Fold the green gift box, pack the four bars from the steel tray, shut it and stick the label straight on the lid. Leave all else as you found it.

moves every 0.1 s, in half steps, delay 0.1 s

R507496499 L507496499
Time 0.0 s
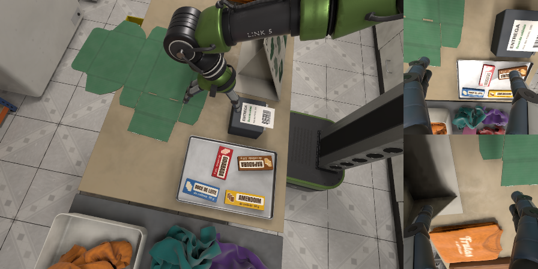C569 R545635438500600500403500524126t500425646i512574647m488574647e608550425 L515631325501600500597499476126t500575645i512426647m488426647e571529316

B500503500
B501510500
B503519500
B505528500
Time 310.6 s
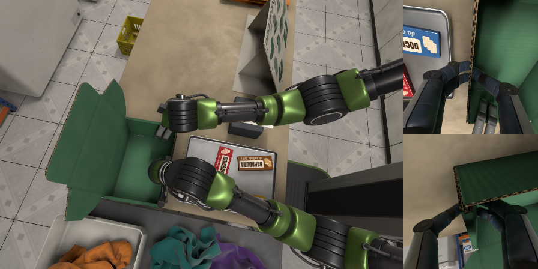C569 R475668317458590489486481403017t500481644i512516644m488515645e581611316 L483664281496598517402493517000t500506643i512492645m488493646e581629235

Ri500491497m500486495
Rt500518493m500486494
Rt500519492i500490496m500485494
hold
R500502497
R502504499t500521491i500488495m500484493
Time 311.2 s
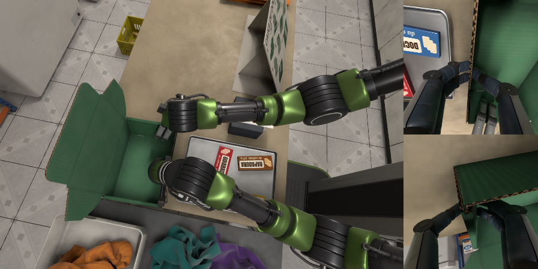C569 R475668317458590489486481403017t500481644i512516644m488514645e581611316 L483664281496598517402493517000t500506643i512492645m488493646e581629235

hold
R503504500t500522491i500487495m500482493
R503504500
R503504500t500522490i500486494m500481492
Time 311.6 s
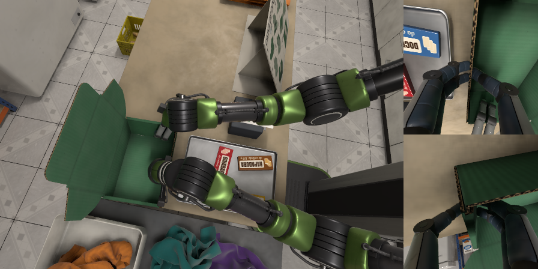C569 R475668318458590488486481403016t500482643i512515644m488514645e581611317 L483664281496598517402493517000t500506643i512492645m488493646e581629235

R504504502
R503506503t500523489i500484493m500479490
hold
R503506503
hold
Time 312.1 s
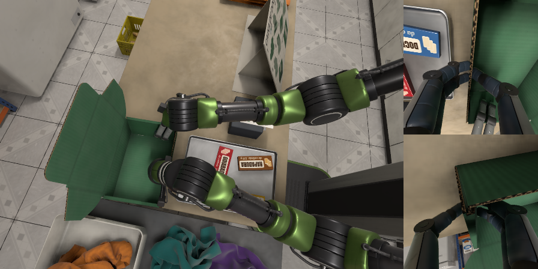C569 R475668318458590488486481403015t500483643i512516644m488515645e581611317 L483664281496598517402493517000t500506643i512492645m488493646e581629235

hold
Rt500523489i500483492
hold
hold
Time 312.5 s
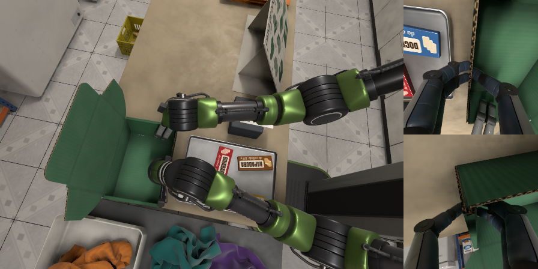C569 R475668318458590488486481403015t500483643i512515644m488514645e581611317 L483664281496598517402493517000t500506643i512492645m488493646e581629235

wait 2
Rt500518493i500487495m500484493
R502506499t500514496i500490496m500487495
R502510496t500511497i500492497m500489496
R502514496t500509498i500493498m500490497
R502522496t500508498i500494498
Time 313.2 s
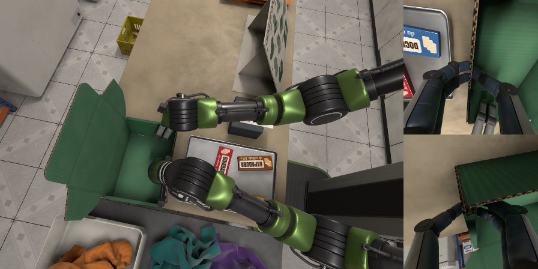C569 R475668318458590488486481403016t500482644i512516644m488515645e581611317 L483664281496598517402493517000t500506643i512492645m488493646e581629235

R502526496t500507498i500495498m500492497
R502532496t500509497i500499500m500493498
R503536497t500508497m500494498
R503536495
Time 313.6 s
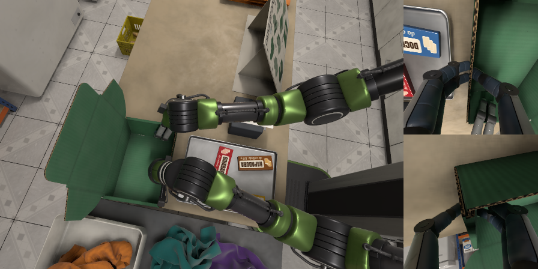C569 R475669318457590489486481403017t500481644i512516644m488515645e581611317 L483664281495598517402492517000t500506643i512492645m488493646e580628235

R503534495t500507498
R505534493i500496499
R505530496
Ri500497500m500492498
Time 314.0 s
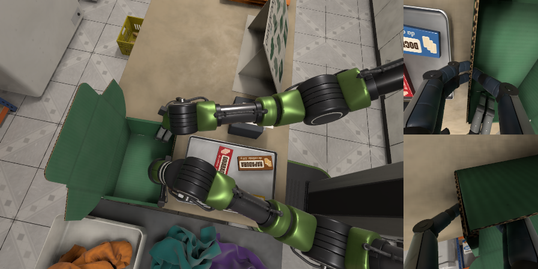C569 R474672317457590489486481403021t500481644i512519645m488518646e580610317 L483664281496598517402492517000t500506643i512492645m488493646e580628235

hold
hold
hold
hold
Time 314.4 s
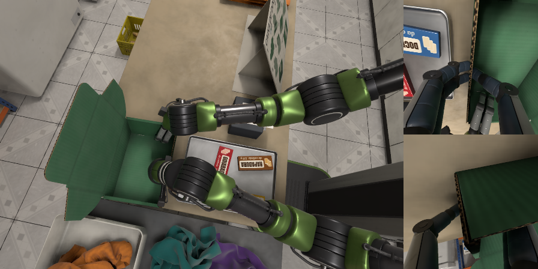C569 R474673317457590488486481403022t500480644i512520645m488518646e580610317 L483664281496598517402492517000t500506643i512492645m488493646e580628235

Rt500516495i500490497m500485496
R503518497t500525488i500482493m500478491
R503516497t500527486i500480492m500476490
R503512500t500527487m500476490
R504510499i500483494
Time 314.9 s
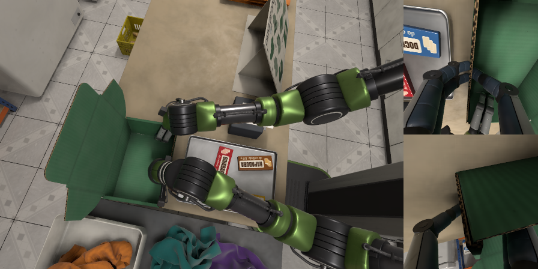C569 R474673318457590489486481403016t500483642i512516644m488516645e580610317 L483664281496598517402493517000t500506643i512492645m488493646e580628235

R504508499i500486495m500480492
R506506498i500489496m500482493
R506504498
R504504499
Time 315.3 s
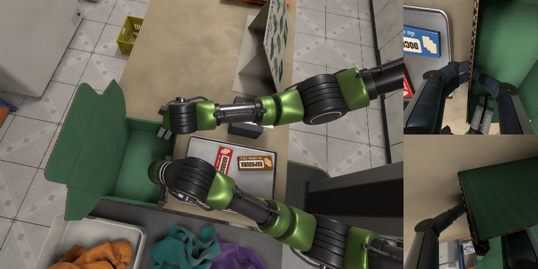C569 R474674318458590488486481403010t500485642i512512643m488512644e581610317 L483664281496598517402493517000t500506643i512492645m488493646e581629235

R504504499
R504504502
Rt500523489i500488496m500481493
R504506499
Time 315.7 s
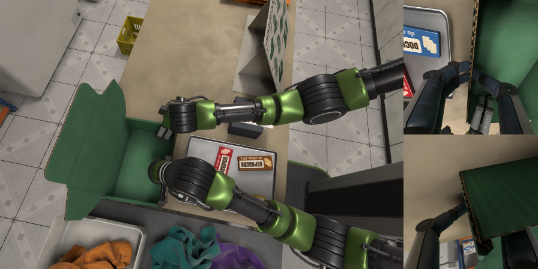C569 R474674319458590488486481403008t500487642i512512643m488512644e581611317 L483664281496598517402493517000t500506643i512492645m488493646e581629235

R504506499
Rt500522489i500490496m500481492
hold
hold
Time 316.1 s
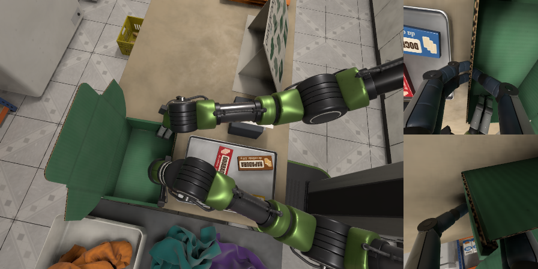C569 R475674319458590488486481403003t500490642i512510643m488510645e581611317 L483664281496598517402493517000t500506643i512492645m488493646e581629235

Ri500489495m500479490
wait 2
L506512500t500489495i500509497m500509496
L506506500t500501500i500501500m500501500
L506500500t500501500i500499500m500499500
L504492502t500502500i500497500m500497500
L504476502t500502500i500496500m500496500
L504458502t500508500i500491500m500491500
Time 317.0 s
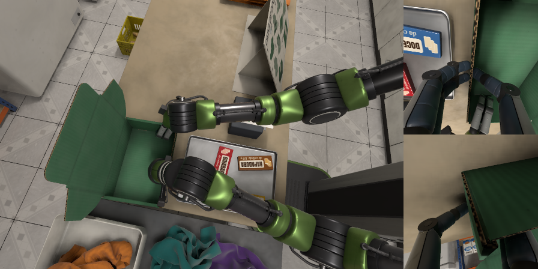C569 R475674319458590488486481403003t500490642i512510643m488510645e581611317 L483664281497599517402494517001t500510644i512491646m488491646e581629235

R507504499 L502438499t500517501i500487501m500486501
R510504502500504500500 L497426497t500514501i500488501m500487501
R514504507500506500500 L492418491497494505500t500508501
R518504508500508500500 L491418484494488511500
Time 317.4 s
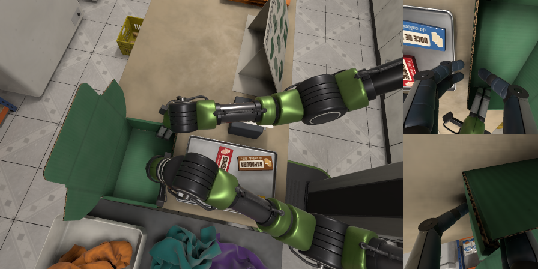C569 R475674319458590488486481403003t500490642i512510643m488511645e581611317 L483654281496598517402493517027t500523645i512479646m488479647e579627236

R520504511500508497500 L488422474492482518500
R522504513500508497500 L483424465489480520500
R520504514500508500500 L473432460488478523500
R517504514500508500500 L465438456487478522500
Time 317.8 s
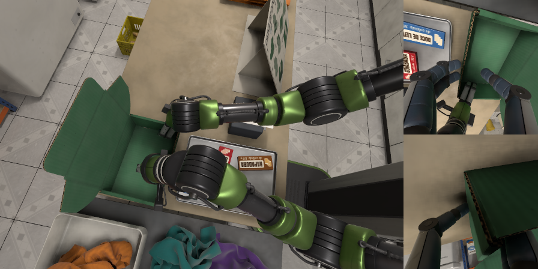C569 R477674321458590490481481404003t500491642i512511643m488511645e583613318 L480640276486598512402485509033t500526645i512476647m488475647e577626237

R513504512t500520489i500487495m500477489 L461446455489480520500
R509504511502504499500 L461454455492482518500
L473470468495488512500
R504504505500502500500 L487484485
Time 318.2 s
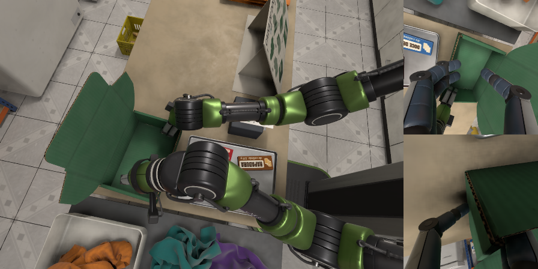C569 R479674323458590492478481404003t500491642i512511643m488511645e585615318 L473630268473596503404473498033t500526645i512476647m488475647e575625238

hold
hold
hold
hold
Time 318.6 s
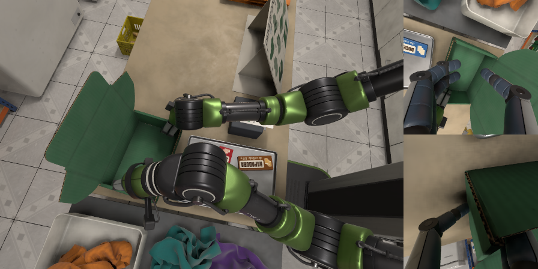C569 R479674323457590492477481405003t500491642i512511643m488511645e585615318 L471628266470595501405470495033t500526645i512476647m488475647e574624238

hold
L503502500
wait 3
Rt500515492i500490496m500482491
Rt500505498i500496499m500493498
Rt500499500i500501500m500501500
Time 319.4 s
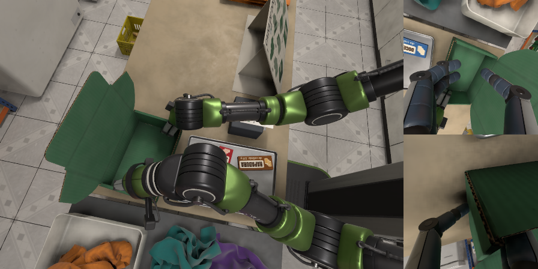C569 R479674323457590492477481405003t500491642i512511643m488511645e585615319 L471629266470595501405470495033t500526645i512476647m488475647e574624238

Rt500498500i500502500m500502500
Rt500497500i500503500m500503500
R504504502t500496500i500504500m500503499 L501498502
Rt500487502i500514502m500514500
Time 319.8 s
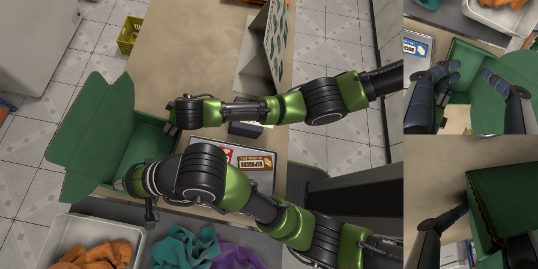C569 R479674323457590492477481405008t500488642i512513643m488514646e585615319 L471629266470595501405470495033t500526645i512476647m488475647e574624238

Rt500486503i500518504m500513501
Rt500488503i500520504
Rt500488503i500510502m500504501
R503500503t500487503i500499500
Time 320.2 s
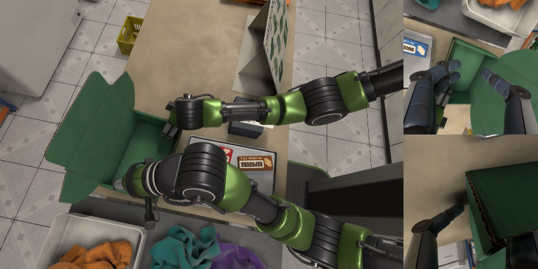C569 R480674323457590492477481405031t500480643i512530646m488527646e585615318 L471628266470595501405470495033t500526645i512476647m488475647e574624238

R500486500500502497500t500486503i500495500 L501500502
R497470497499502493500t500487503
R495454494501502492500t500490502
R495444491501502492500t500501500
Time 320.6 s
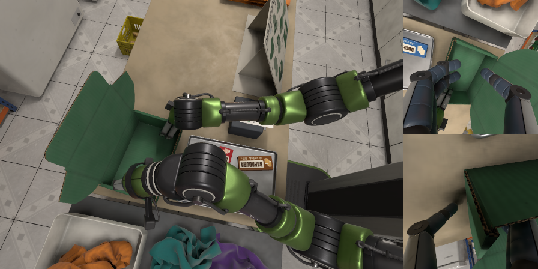C569 R479672323459591493476481405044t500467646i512529647m488528647e584614318 L471629266470595501405470495033t500526645i512476647m488475647e574624238

R496442490501502492500t500505499
R498444489501502492500t500506499
R496444490501502492500
R496448490501502492500
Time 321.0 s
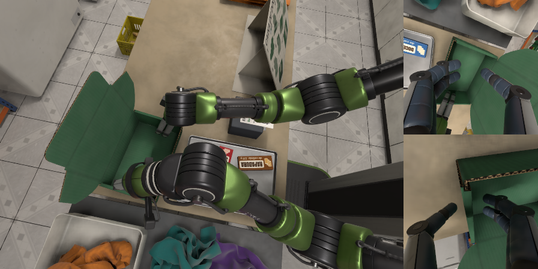C569 R478662321464593493474483405042t500469646i512528647m488528647e580610317 L471629266470595501405470495033t500526645i512476647m488475647e574624238

R488456489501502492500t500501500
R483466486501500492500
R477472486499500490500
R478476484501498492500
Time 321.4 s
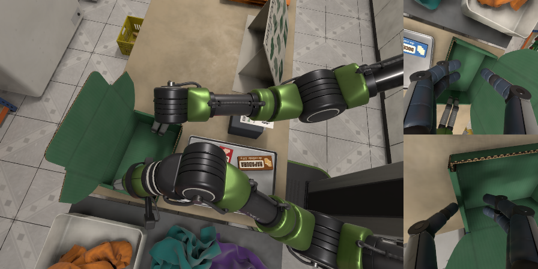C569 R476655319469595494472485405040t500470646i512528647m488528647e575603316 L471629266470595501405470495033t500526645i512476647m488475647e574624238

R487482491
R496490495500500497500
hold
hold
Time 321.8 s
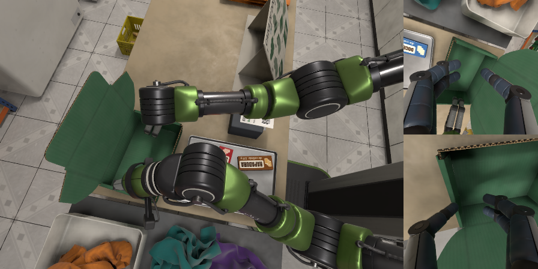C569 R473652317473596494472486405040t500471646i512528647m488528647e569595314 L471629266470595501405470495033t500526645i512476647m488475647e574624238

hold
hold
hold
R504498502
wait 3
R504504502
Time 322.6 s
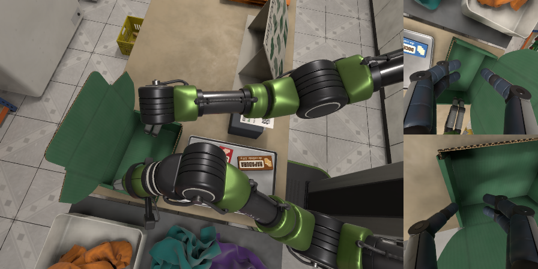C569 R473651317473596494472486405040t500471646i512528647m488528647e569595314 L471629266470595501405470495033t500526645i512476647m488475647e574624238

R501512502
R501518502
R501520502
R504524502
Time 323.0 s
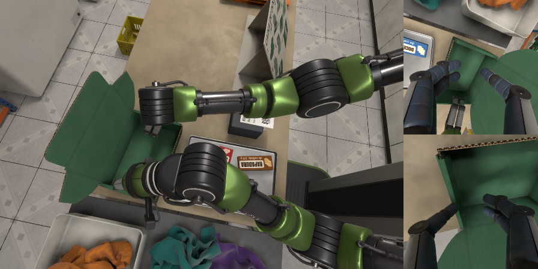C569 R473653317473596494472486405039t500472645i512528647m488528647e569594314 L471628266470595501405470495033t500526645i512476647m488475647e574624238

R504530502
R504536499
R503544497t500496502
R505548496
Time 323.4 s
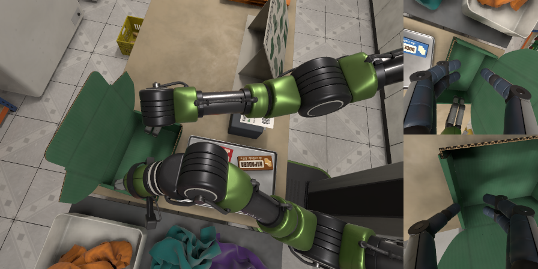C569 R473654318472596496471488405036t500475643i512528647m488528647e568593314 L472628266470595501405470495033t500526645i512476647m488475647e574624238

R505554496t500494503
R506554495t500493504
Rt500491505
Rt500490505
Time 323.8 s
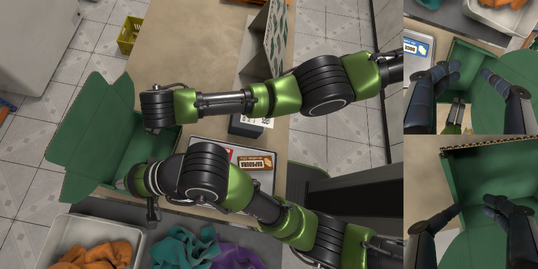C569 R473654318472596498471489405035t500476642i512528647m488528647e567591314 L472628266470595501405470495033t500526645i512476647m488475647e574624238

Rt500489506
Rt500488506
Rt500487506
Rt500486505
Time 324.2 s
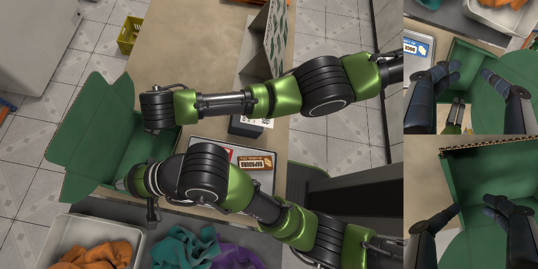C569 R473654318472596498471490405036t500475644i512528647m488528647e567592314 L472628266470595501405470495033t500526645i512476647m488475647e574624238

Rt500486505
Rt500486505
Rt500485505 L482500497
L455492488498500501500
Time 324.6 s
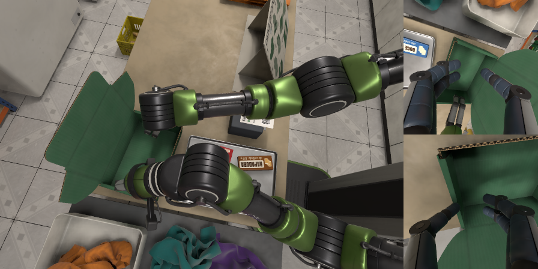C569 R473653317472596498471490405037t500473645i512528647m488528647e567591313 L472628265470595501405470495033t500526645i512476647m488475647e574624238

R506558500t500485504 L429486479
Rt500485504 L414482474498502501500
Rt500484504 L411482471498502501500
L411482474
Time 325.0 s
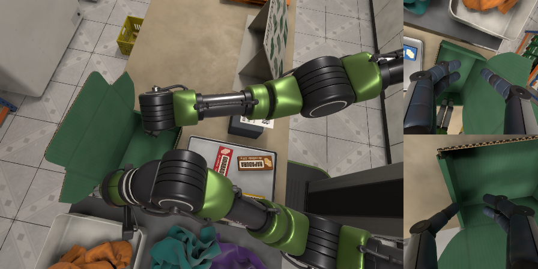C569 R473653317472596498471490405038t500473646i512528647m488528647e567591313 L461625261469595500405469496033t500526645i512476647m488475647e567619237

Rt500483503 L411484476497502503500
L409486478
Rt500483503 L415492484
Rt500483503 L422500496500500503500
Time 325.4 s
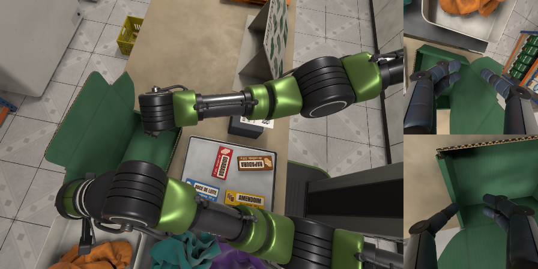C569 R473653317472596498471490405039t500472645i512528647m488528647e567591313 L445622256468595500405468497033t500526645i512476647m488475647e557610236

L428508512
L430514520
Rt500483504 L443520523
L465536520
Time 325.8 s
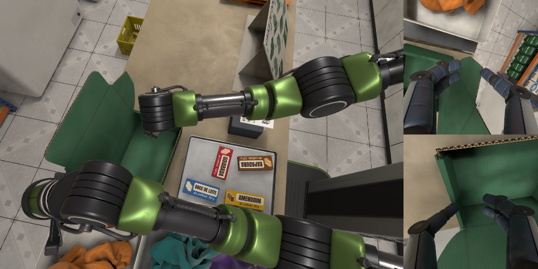C569 R473653317472596498471490405040t500471645i512528647m488528647e567591313 L433622257468595500405468497033t500526645i512476647m488475647e548600237

L486546517
L499548514
L505542512
L505540509
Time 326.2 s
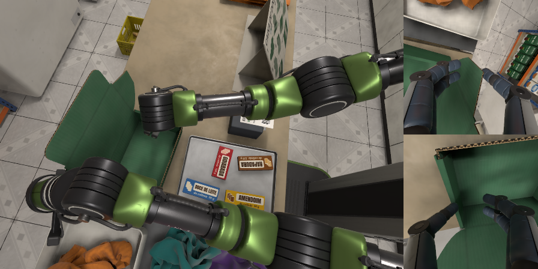C569 R473653317472596499471490405040t500471646i512528647m488528647e567591313 L431629259467594500406467497033t500526645i512476647m488475647e547598238

L504532507
Rt500484503 L501522504
L498510504
L495506504
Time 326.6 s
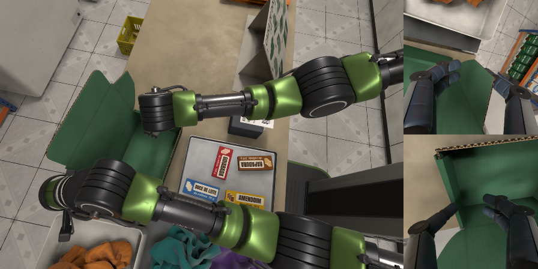C569 R473653317472596499471490405041t500470646i512528647m488528647e567591313 L432633260467594500406467497033t500526645i512476647m488475647e549600238

Rt500485503
hold
hold
hold
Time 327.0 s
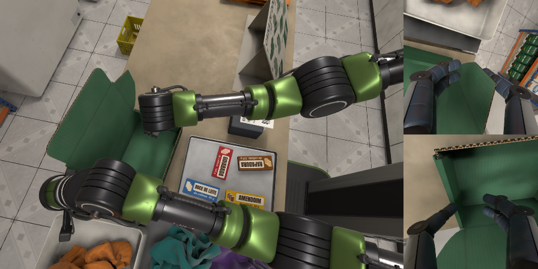C569 R473653317472596499471490405042t500469646i512528647m488528647e567591313 L432634260467594500406467497033t500526645i512476647m488475647e549600238

Rt500487503
Rt500488503
Rt500489503
R507558502
R507556499t500490503 L497506503
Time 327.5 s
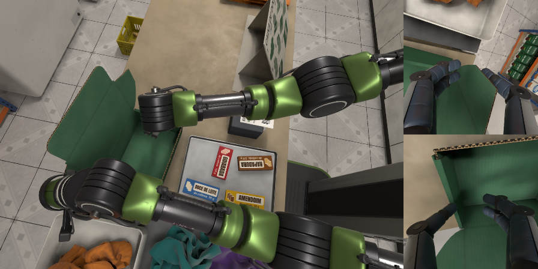C569 R473653317472596499471491405043t500468646i512528647m488528647e567591313 L432634260467594500406467497033t500526645i512476647m488475647e549600238

R507554496 L500508503
R506552495t500491504 L510506499
L521504497
R507550499t500491503 L527502495
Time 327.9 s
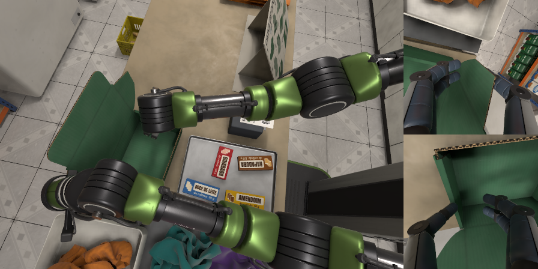C569 R472653316472596499471491405041t500470646i512528647m488528647e567591313 L433634260467594500406467497033t500526645i512476647m488475647e549601238

R507550499 L529500494
L530502492
L533502492502496499500
Rt500492503 L533504495507492496500
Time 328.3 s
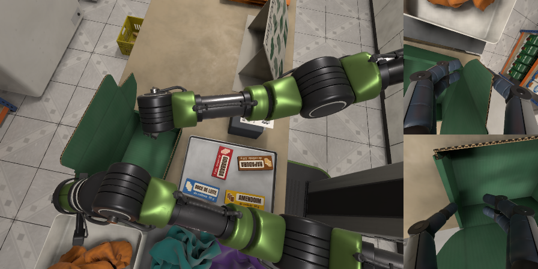C569 R472653316472596499471490405042t500469646i512528647m488528647e567591313 L439634258467594500406467497035t500527646i512476647m488475647e554607237

R506550500 L530504498512486495500
Rt500493502 L523504502513484494500
L515502505513482494500
Rt500494502 L511500509515482495500t500497499
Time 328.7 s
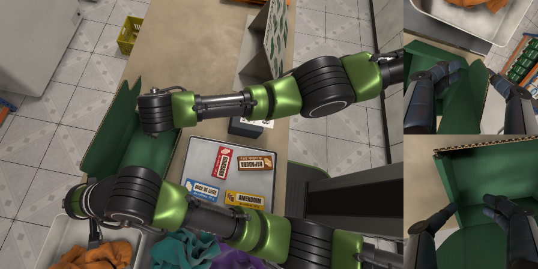C569 R472653316472596499471490405042t500469646i512528647m488528647e567590313 L445634258469595504406470487036t500528646i512476647m488475647e557611236

L511500509515482495500
Rt500495503 L510500512515480495500t500496499
R506548498 L507500515516480494500
Rt500496503 L503498519518478493500t500495499
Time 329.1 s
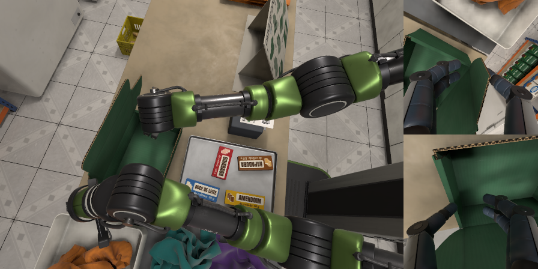C569 R472653316473596499471490405042t500469646i512528647m488528647e567590313 L447634259471595509407474473036t500528646i512476647m488475647e558612236

R505548496 L501496520518478493500
R506548495t500497502 L504494523520476493500
L505494527520474493500t500495499
Rt500498502 L505494530522472492500t500494499
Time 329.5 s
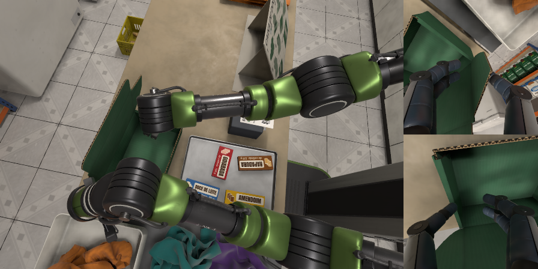C569 R472653316473596499471491405043t500468646i512528647m488528647e567590313 L448632262472595517411482457035t500527646i512476647m488475647e557610237

R506550495t500499502 L502494530520474493500
L501496523515482495500
Rt500500502
Rt500501502 Lt500494499
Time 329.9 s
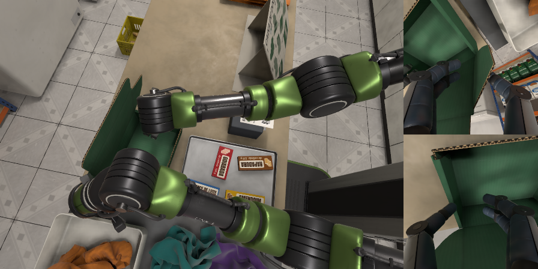C569 R472653316473596499471491405043t500468646i512528647m488528647e567590313 L448631266473593523418490444034t500527646i512476647m488475647e555608239

Rt500502502
Rt500503502
hold
Rt500504502 Lt500495498
